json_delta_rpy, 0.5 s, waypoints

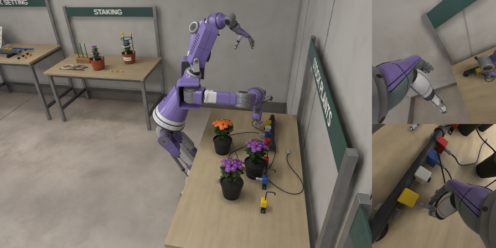R 528 -20 59, 11 46 -88, -27 -84 -47, 8, tips 14 34 125, 24 57 126, 6 58 124, -10 43 56. L 431 222 526, 0 0 -100, -100 0 0, 96, tips 15 12 123, 21 -106 124, 4 -106 125, -13 -107 122. Base. Camera 134 -1840 1231, -6 84 -54, 100 4 -5

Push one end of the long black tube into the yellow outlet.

{"right": {"position": {"x": 5.3, "y": 0.1, "z": -8.6}, "rotation": {"roll": 0.7, "pitch": -1.0, "yaw": -2.5}, "grip": 0.00, "thumb": {"thumb_x": 3.0, "thumb_y": 16.1, "thumb_z": -5.0}, "index": {"index_x": -1.9, "index_y": -8.9, "index_z": -3.1}, "middle": {"middle_x": -0.2, "middle_y": -7.0, "middle_z": -3.1}, "ring": {"ring_x": 0.0, "ring_y": 0.1, "ring_z": 0.0}}, "left": {"position": {"x": -0.1, "y": 0.4, "z": 0.1}}}
